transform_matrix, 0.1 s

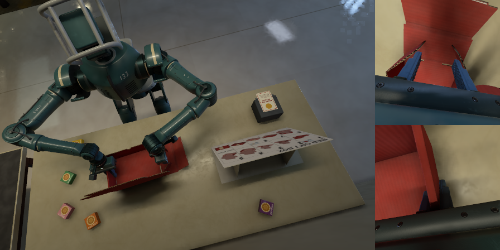R 492 -147 22, 41 3 -91, 8 -100 0, 10. L 463 145 82, 0 0 -100, 100 8 0, 61. Base. Camera 691 303 962, -38 -1 -93, 20 97 -10
right matrix: 0.907 0.083 0.412 0.492 0.076 -0.997 0.034 -0.147 0.413 0.000 -0.911 0.022; gripper: 0.010
left matrix: -0.080 0.997 0.005 0.463 0.997 0.080 0.003 0.145 0.002 0.005 -1.000 0.082; gripper: 0.061
base: 0.000 0.000 0.000

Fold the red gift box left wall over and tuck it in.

right matrix: 0.903 0.085 0.421 0.492 0.076 -0.996 0.038 -0.147 0.423 -0.002 -0.906 0.001; gripper: 0.008
left matrix: -0.080 0.997 0.002 0.465 0.997 0.080 0.003 0.144 0.003 0.002 -1.000 0.081
base: 0.000 0.000 0.001
